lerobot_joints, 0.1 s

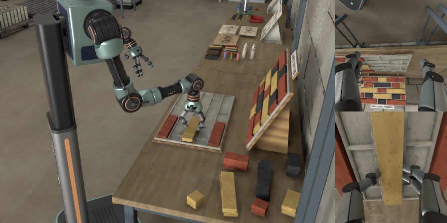R joints 10 -4 89 -4 -99 41, 473 -217 904, 0 -1 -100, 76 -65 0, 44, tips 0 -30 145, 12 30 146, -12 31 146. L joints -16 47 123 59 -69 -116, 422 271 1033, 35 -40 -85, 74 67 0, 126, tips 0 75 145, 12 -74 147, -12 -74 147. Torso joints 880. Base. Camera -251 -1508 1791, 37 80 -48, 91 -41 0
{"right_j1.pos": 10.0, "right_j2.pos": -3.5, "right_j3.pos": 88.9, "right_j4.pos": -3.8, "right_j5.pos": -98.9, "right_j6.pos": 40.6, "right_grip.pos": 35, "right_thumb_x.pos": 0.0, "right_thumb_y.pos": -30.2, "right_thumb_z.pos": 144.8, "right_index_x.pos": 11.5, "right_index_y.pos": 30.5, "right_index_z.pos": 146.3, "right_middle_x.pos": -11.5, "right_middle_y.pos": 30.5, "right_middle_z.pos": 146.2, "left_j1.pos": -15.7, "left_j2.pos": 46.7, "left_j3.pos": 123.4, "left_j4.pos": 58.6, "left_j5.pos": -68.6, "left_j6.pos": -115.8, "left_grip.pos": 100, "left_thumb_x.pos": 0.0, "left_thumb_y.pos": 75.1, "left_thumb_z.pos": 145.4, "left_index_x.pos": 11.5, "left_index_y.pos": -74.1, "left_index_z.pos": 146.5, "left_middle_x.pos": -11.5, "left_middle_y.pos": -74.1, "left_middle_z.pos": 146.5, "t1.pos": 880.4, "forward.pos": 0.0, "left.pos": 0.0, "turn_left.pos": 0.0}

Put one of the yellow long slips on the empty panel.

{"right_j1.pos": 10.0, "right_j2.pos": -3.6, "right_j3.pos": 88.4, "right_j4.pos": -4.0, "right_j5.pos": -98.4, "right_j6.pos": 40.6, "right_grip.pos": 23, "right_thumb_x.pos": 0.0, "right_thumb_y.pos": -2.1, "right_thumb_z.pos": 134.8, "right_index_x.pos": 11.5, "right_index_y.pos": 6.9, "right_index_z.pos": 139.3, "right_middle_x.pos": -11.5, "right_middle_y.pos": 7.0, "right_middle_z.pos": 139.2, "left_j1.pos": -15.8, "left_j2.pos": 46.8, "left_j3.pos": 123.4, "left_j4.pos": 58.7, "left_j5.pos": -68.4, "left_j6.pos": -115.8, "left_grip.pos": 100, "left_thumb_x.pos": 0.0, "left_thumb_y.pos": 75.2, "left_thumb_z.pos": 145.4, "left_index_x.pos": 11.5, "left_index_y.pos": -74.1, "left_index_z.pos": 146.5, "left_middle_x.pos": -11.5, "left_middle_y.pos": -74.1, "left_middle_z.pos": 146.5, "t1.pos": 880.5, "forward.pos": 0.0, "left.pos": 0.0, "turn_left.pos": 0.0}
